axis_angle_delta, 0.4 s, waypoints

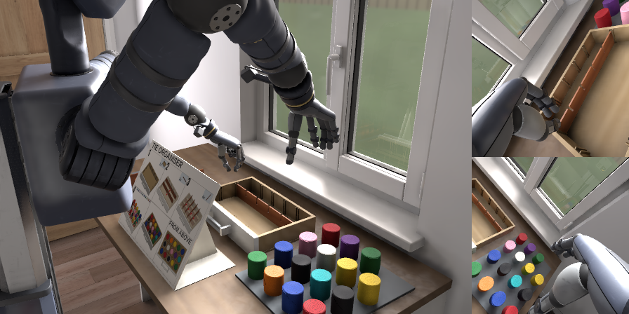R 491 -146 407, 0 0 -100, 87 50 0, 96, tips 15 -12 123, 21 106 124, 4 106 125, -13 107 122, -28 104 102. L 522 398 143, 9 -3 -100, -93 37 -9, 8, tips 15 -35 125, 23 -58 126, 7 -58 125, -10 -40 66, -22 -39 59. Camera 47 -913 753, 32 87 -38, 93 -36 -2

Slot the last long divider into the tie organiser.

right position: 0.0 0.0 0.0; rotation: 0.27 -0.58 -0.77 0.1
left position: -5.7 8.1 0.0; rotation: 0.07 0.07 -0.99 25.7; gripper: 0.8; thumb: 0.0 0.0 0.0; index: 0.0 0.0 0.0; middle: 0.0 0.0 0.0; little: 0.0 0.0 0.0
